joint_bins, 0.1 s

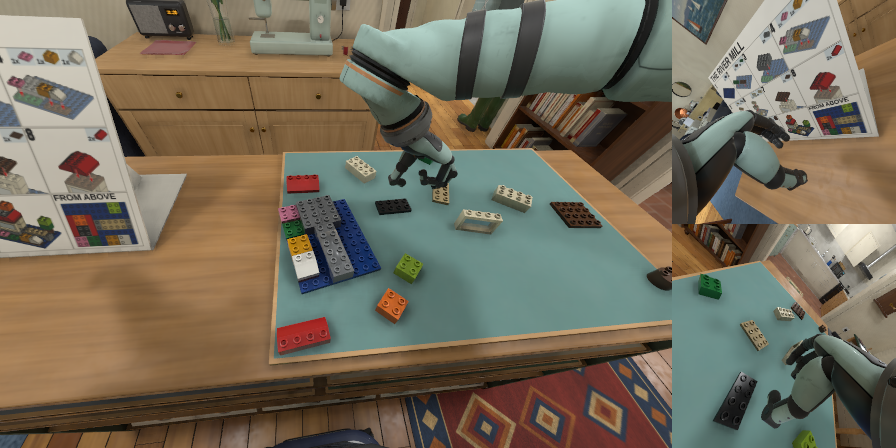R joints 134 55 -106 96 -128 141 -76, 538 -207 72, -1 0 -100, -18 -98 0, 27, tips 13 12 91, 13 67 91, 5 37 62. L joints 153 104 -103 136 130 -125 139, 437 321 151, 0 0 -100, -77 -64 0, 44, tips 12 -11 104, 18 -67 105, 3 -67 105. Torso joints 106. Base. Head -9 32. Camera 251 -13 346, 63 -13 -77, -14 -99 5

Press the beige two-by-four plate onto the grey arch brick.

127 132 123 120 128 126 124 86 128 128 128 128 128 128 128 128 128 128 128 128 128 128 128 128 140 128 128 128 128 128 128 128 128 128 128 128 128 128 128 128
